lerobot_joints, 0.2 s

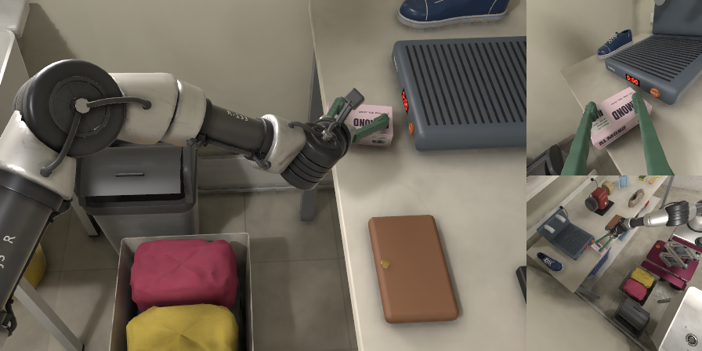R joints -71 66 -50 85 -42 -44 69, 592 600 930, 46 74 -49, 85 -53 0, 69. Torso joints 180. Camera 387 -91 1708, 2 59 -81, 100 -5 0
{"j1.pos": -71.4, "j2.pos": 66.0, "j3.pos": -49.5, "j4.pos": 85.4, "j5.pos": -41.6, "j6.pos": -44.4, "j7.pos": 68.8, "grip.pos": 72, "t1.pos": 179.7}

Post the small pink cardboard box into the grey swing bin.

{"j1.pos": -71.2, "j2.pos": 66.2, "j3.pos": -49.3, "j4.pos": 85.2, "j5.pos": -42.1, "j6.pos": -44.4, "j7.pos": 69.0, "grip.pos": 72, "t1.pos": 179.6}
